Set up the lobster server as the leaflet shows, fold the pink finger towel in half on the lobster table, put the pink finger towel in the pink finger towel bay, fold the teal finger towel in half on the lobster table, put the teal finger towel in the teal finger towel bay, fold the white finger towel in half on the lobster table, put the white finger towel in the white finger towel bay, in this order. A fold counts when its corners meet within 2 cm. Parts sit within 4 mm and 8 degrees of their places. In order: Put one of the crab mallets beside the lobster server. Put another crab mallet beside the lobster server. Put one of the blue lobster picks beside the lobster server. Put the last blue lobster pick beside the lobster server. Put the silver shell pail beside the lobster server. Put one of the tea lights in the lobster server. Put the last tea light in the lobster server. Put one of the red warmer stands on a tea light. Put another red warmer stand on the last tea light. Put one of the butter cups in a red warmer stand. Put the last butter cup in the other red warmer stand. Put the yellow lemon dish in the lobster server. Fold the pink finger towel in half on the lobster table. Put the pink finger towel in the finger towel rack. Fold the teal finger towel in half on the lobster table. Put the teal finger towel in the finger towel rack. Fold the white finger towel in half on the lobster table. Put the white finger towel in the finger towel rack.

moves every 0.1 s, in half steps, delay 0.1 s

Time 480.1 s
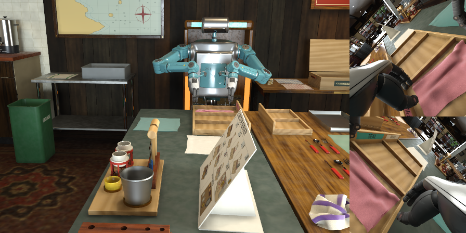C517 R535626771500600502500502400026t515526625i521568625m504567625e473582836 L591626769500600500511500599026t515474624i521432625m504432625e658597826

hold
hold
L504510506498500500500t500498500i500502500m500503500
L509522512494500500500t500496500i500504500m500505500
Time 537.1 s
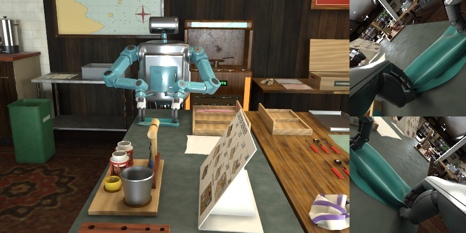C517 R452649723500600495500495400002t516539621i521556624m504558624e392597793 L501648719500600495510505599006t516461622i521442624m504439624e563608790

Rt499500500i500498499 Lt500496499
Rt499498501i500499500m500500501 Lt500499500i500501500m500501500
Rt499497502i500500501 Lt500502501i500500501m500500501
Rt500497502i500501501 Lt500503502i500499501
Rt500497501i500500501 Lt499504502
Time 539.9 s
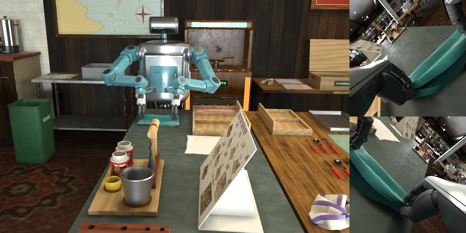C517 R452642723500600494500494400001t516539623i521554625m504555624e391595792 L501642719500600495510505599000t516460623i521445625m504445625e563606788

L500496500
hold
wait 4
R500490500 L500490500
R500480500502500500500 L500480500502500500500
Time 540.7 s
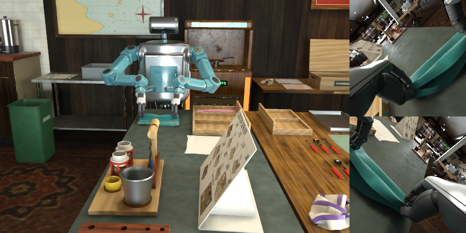C517 R452641723500600495500495400001t516539623i521554625m504555624e391594792 L501641719500600495510505599000t516460623i521445625m504445625e563606788

R500470498504500500500 L500470498504498500500
R498464498504500500500 L500464500504500500500
R498458500504500500500 L502460500504500500500
R498458500504500500500 L502458500504500500500
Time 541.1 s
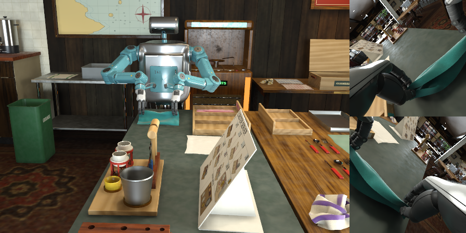C517 R452635723500600497500497400001t516539623i521554625m504555624e390591790 L501635719500600497510503599000t516460623i521445625m504445625e563603786

R500458498504500500500e499474488 L500458500504500500500
R500458498504500500500e499472488 L500458500504500500500
R500458498 L502458500
R500458500 L502458500
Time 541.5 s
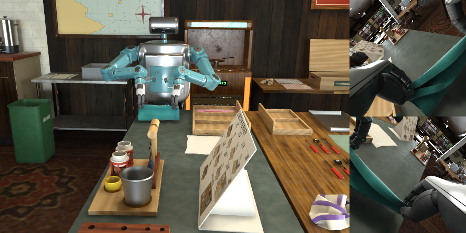C517 R452625723501600499500499400001t516539623i521554625m504555624e390586788 L501626719500600500510500600000t516460623i521445625m504445625e562599783

R500458500 L502460500
R498458500 L502458500
R498458500 L500458500
R498460498 L500458500e497474486
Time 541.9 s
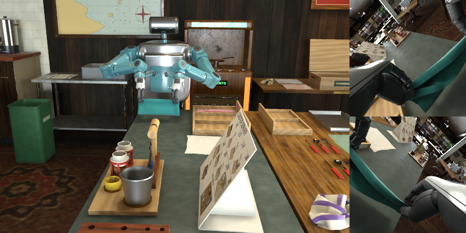C517 R452617723501600499500499400001t516539623i521554625m504555624e390582787 L501617719500600500510500600000t516460623i521445625m504445625e561595781

R500466500 L500464500e499476488
R500470500 L500470500
R500478500 L502478500
R498484500 L500484500
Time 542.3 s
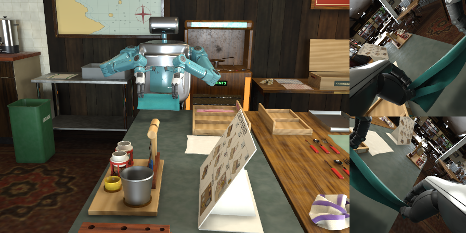C517 R452609723501600499500499400001t516539623i521554625m504555624e391579786 L501609719500600500510500600000t516460623i521445625m504445625e561591779

hold
hold
hold
hold
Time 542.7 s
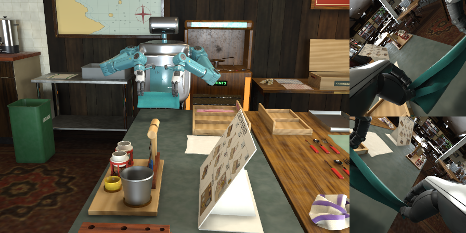C517 R451608723501600500500500400001t516539623i522554625m504555624e391579786 L501608719500600500510500600000t516460623i521445625m504445625e561591778

hold
hold
hold
hold
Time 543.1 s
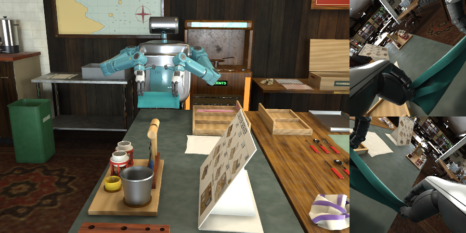C517 R451608723501600500500500400001t516539623i522554625m504555624e391579786 L501608719500600500510500600000t516460623i521445625m504445625e561591778

hold
hold
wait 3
B500501500
B500506500
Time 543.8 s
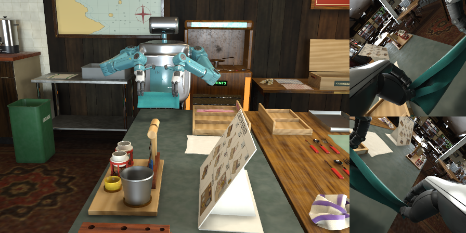C517 R451608723501600500500500400001t516539623i522554625m504555624e391579786 L501608719500600500510500600000t516460623i521445625m504445625e561591778

B500515500
B499526500
B499536501
B499545501
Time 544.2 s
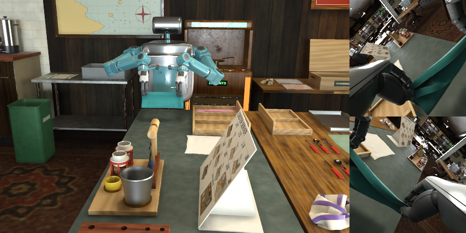C517 R462608723501600499500499400001t516539623i522554625m504555624e402579785 L512608719500600500510500600000t516460623i521445625m504445625e572591778

B499552500
R502500498 B499557500
B499561501
B498564501
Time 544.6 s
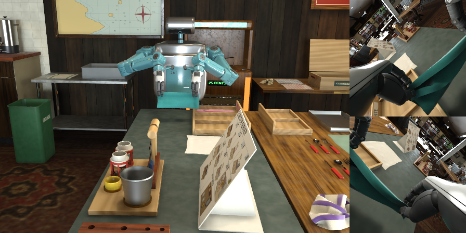C517 R488608721501600500500500400001t516539623i522554625m504555624e427579784 L538608718500600500510500600000t516460623i521445625m504445625e597591777

B498565501
B499564501
B499562500
L500500498 B499558500
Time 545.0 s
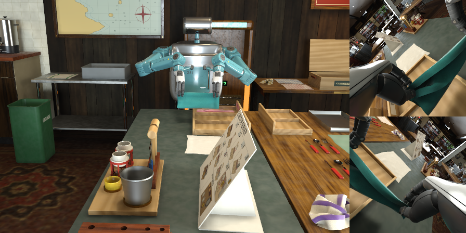C517 R517608720501600500501500400001t516539623i522554625m504555624e456579783 L567608717500600500509500600000t516460623i521445625m504445625e626591777

B499552501
B499546501
R496500500 B499538500
B499529500
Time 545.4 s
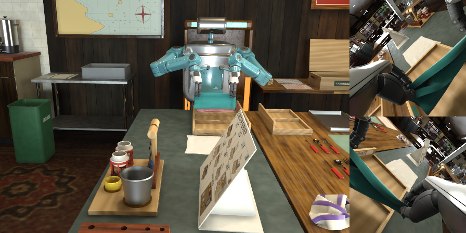C517 R539608720500600500501500400001t516539623i522554625m504555624e477579782 L589608717500600500509500600000t516460623i522445625m504445625e647591776

B500519500
B500508500
hold
hold
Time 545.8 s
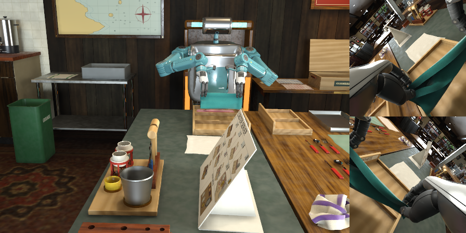C517 R544608720500600500501500400001t516539623i522554625m504555624e482578782 L594608716500600500509500600000t516460623i522445625m504445625e653591776

hold
hold
hold
hold
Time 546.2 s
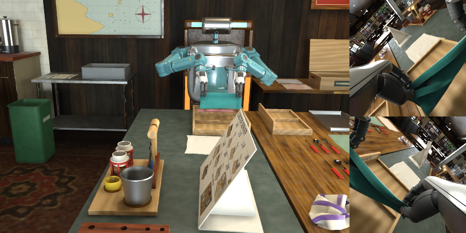C517 R543608720501600500501500400001t516539623i522554625m504555624e482579782 L593608716500600500509500600000t516460623i522445625m504445625e652591776

R498504492498500500500 L500504492498500500500
R497510482494500500500 L499510484494500500500
R497518472490500501500 L497516474490500501500
R496520466486500501500 L496520466486500501500
R494522464484500501500 L496522462484502501500
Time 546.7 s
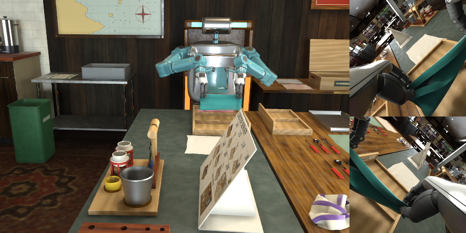C517 R543610715500600494501494400001t516539623i522555625m504555624e483580782 L593610712500600495509505599000t516460623i522445625m504445625e652592776

R494524462484500499500 L496522462484502503500
R496524462486500499500 L494522462484500503500
R496524462486502501500 L496524462484500501500
R496526464486502501500i499491497 L496528464486500501500
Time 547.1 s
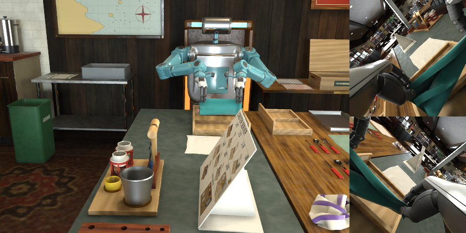C517 R542615707500599484501484401001t516539623i522555625m504555624e484584783 L592615704499599484510516598000t516460623i522445625m504445625e651595777

R496530470486500499500 L496530468486500501500
R497538480490500499500 L497538478490500501500
R498542492494500500500 L497542490494500502500
R501538510 L500536508
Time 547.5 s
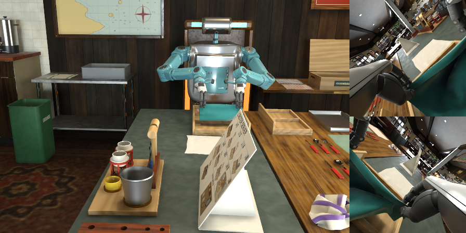C517 R541622701500597476500476403001t516539623i521554625m504555624e485588784 L591622698498597476510524597000t516460623i522445625m504445625e649598779

R501528526500500500500e487512511 L501528526500500500500
R502518538502500500500 L502518538502500500500
R502510542504500500500 L502512542504500500500
R502508544506500500500 L504508542506500500500e521506511
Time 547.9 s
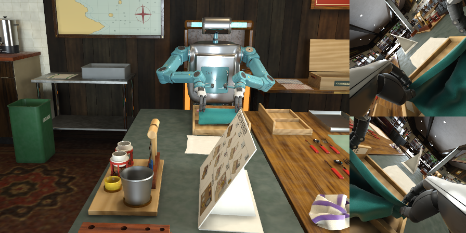C517 R542628707500597476500476403001t516539623i521554625m504555624e482591786 L591627703498597476509524597000t516460623i522445625m504445625e653602782

R502510544508500500500 L502510544508500500500
R502514544508500500500 L502514544508500498500
R502516542510500499500 L502518542510500497500
R502520540510500501500 L502520540510500499500
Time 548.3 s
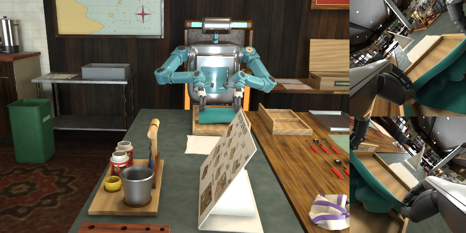C517 R542630716501598481500481402001t516539623i521554625m504555624e479593789 L592630713499598481510519598000t516460623i522445625m504445625e656604785

R502522538510500501500 L502520540510500499500
R504522538510500499500 L502522540510500499500
R502524538510500499500e492504506 L502524538510500499500
R502528536510500499500 L502528536510500497500
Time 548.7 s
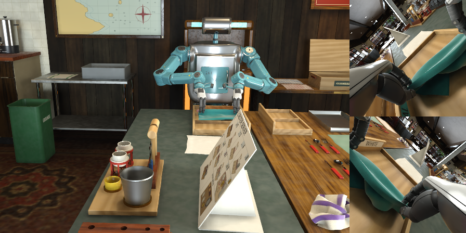C517 R543635725501599488500488401001t516539623i521554625m504555624e478595791 L592635722499599488510512599000t516460623i522445625m504445625e658607788

R502528534510500499500 L502528532510500497500
R502528530510500499500 L501528528508500500500
R501526526508500502500 L501526524508500500500
R501520522506500502500 L501520522506500500500
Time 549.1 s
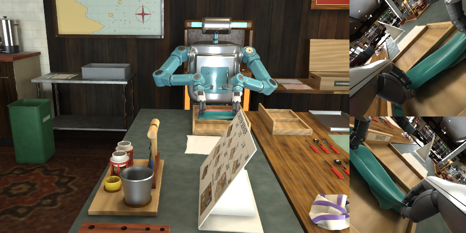C517 R543641732501600495500495400001t516539623i521554625m504555624e477597793 L593641728500600494510506599000t516460623i522445625m504445625e659610790

R501516518504500500500 L501516518506500500500
R499514512504500500500 L501512512
R500510508 L500510508e504498502
R500508504
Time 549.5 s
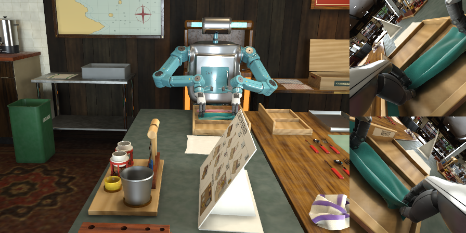C517 R543643735500600498500498400001t516539623i521554625m504555624e477598794 L593644732500600498510502599000t516460623i522445625m504445625e659610792

hold
L500500500
hold
hold
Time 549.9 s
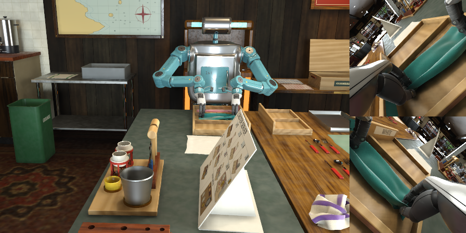C517 R543644736500600498500498400001t516539623i521554625m504554624e477598794 L593644732500600498510502599000t516460623i522445625m504445625e660610792

R498494498506500500500 L500494500506500500500
R498486498510500499500 L500486498512500497500
R500478496516500499500 L500476496516500497500
R500472496522500501500 L500472498522500497500
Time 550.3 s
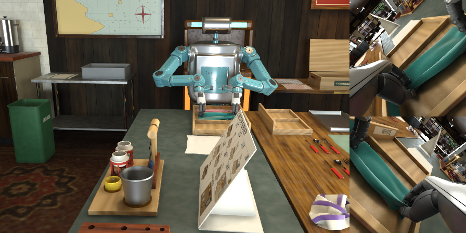C517 R543642736501600505500505400001t516538623i521554625m504554624e477596792 L593642732501600505510495599000t516460623i522445625m504445625e658608789

R502466496524500501500t500511496 L500468498524500499500
R500468496522500501500 L500468498524500499500
R500474496518500499500 L500474498518500497500
R500482498514500499500 L498482498514500497500
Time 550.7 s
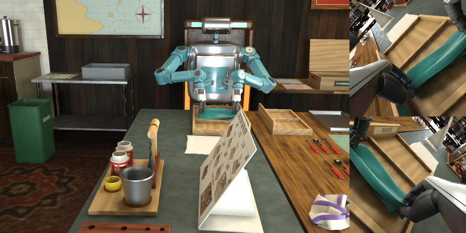C517 R543635735501598521500521402001t516538623i521554625m504554624e481592788 L593635733503598521510479597000t516460623i521445625m504445625e654604784

L500490500
hold
hold
hold
hold
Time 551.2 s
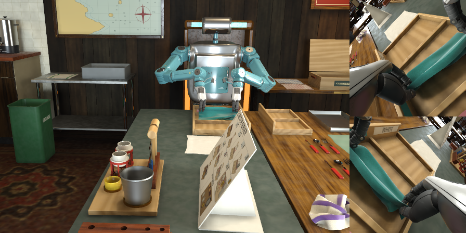C517 R543634736501597524500524403001t516538623i521554625m504554624e481591787 L593634733503597524509476597000t516460623i521445625m504445625e653603783

R500488498498500500500 L500488496496500500500
R500472494494500500500 L500474492492500500500
R497456488488500501500e492476494 L499458486488500503500
R497446484484500501500 L499448484486500503500
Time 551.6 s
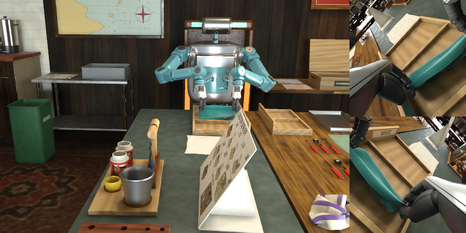C517 R543629734500598519500519402001t516538623i521554625m504554624e480589786 L593629731502598519509481598000t516460623i521445625m504445625e653601782

R497442484484500501500 L499442482484500501500
R499442484486500501500 L499440482484500501500
R499440482488500501500 L499440482488500503500
R499438482490500499500 L499440482490500503500
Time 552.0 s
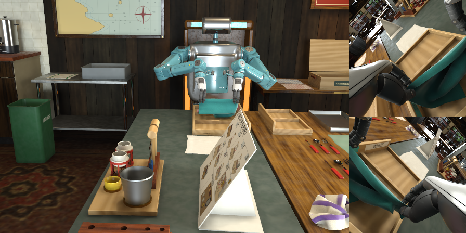C517 R543616730500600509500509400001t516538623i521554625m504554624e480583785 L592616727501600508510492599000t516460623i522445625m504445625e653597779

R499440482492500498500 L499442484494502500500
R499440482494500500500 L499442484494500500500
R499442484 L499440484496500500500e493462480
R499440484496500500500 L499440484496500500500
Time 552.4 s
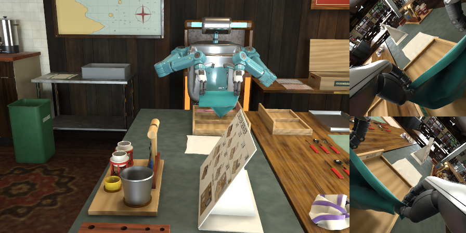C517 R542604726500600504500504400001t516538623i521554625m504554624e481578782 L592604723500600504510496599000t516460623i522445625m504445625e651590775

R499440484496500500500 L499440482496500500500
R499444484496500500500e507464490 L499442484496500500500
R499450486496500500500e506466492 L499450486496500500500
R501458490 L499458488
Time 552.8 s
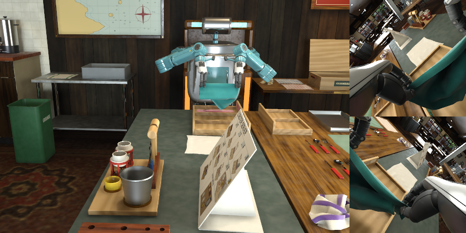C517 R542592723500600501500501400001t516538623i521554625m504554624e483571780 L592592720500600501510499599000t516460623i521445625m504445625e649583772

R502468492498500500500 L499468490498500500500
R500478494 L500478494
R498490496 L500490496
R500496498
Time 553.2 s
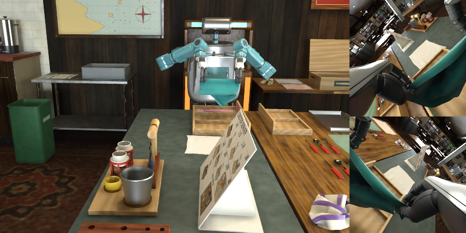C517 R542587721500600501500501400001t516539623i521554625m504554624e484568779 L592587718500600500510500599000t516460623i521445625m504445625e648579771

hold
hold
hold
hold
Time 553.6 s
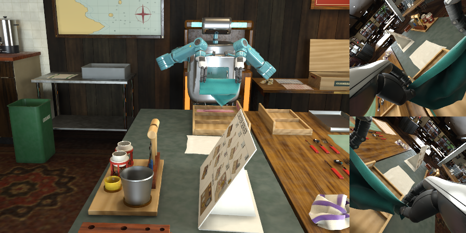C517 R542587721500600500500500400001t516538623i521554625m504554624e484568779 L592587718500600500510500599000t516460623i521445625m504445625e648579771

hold
hold
B500497500
B500490500
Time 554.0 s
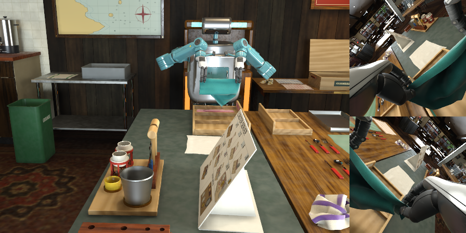C517 R542587721500600500500500400001t516538623i521554625m504554624e484568779 L592587718500600500510500599000t516460623i521445625m504445625e647579771

B500480500
B501469500
B501460500
B501452500
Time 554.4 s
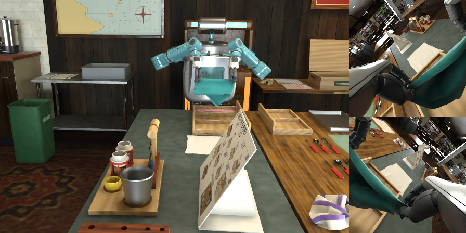C517 R530587722500600500500500400001t516539623i521554625m504554624e471568780 L579587718500600500510500599000t516460623i521445625m504445625e634579771

B501446500
B501441500
B500437500
B501435500
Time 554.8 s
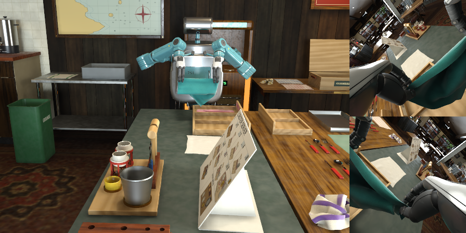C517 R503587723500600500500500400001t516539623i521554625m504554624e445568781 L553587719500600500510500599000t516459623i521445625m504445625e608579772

B501436500
L500500500 B501438499
B501441499
B501446500
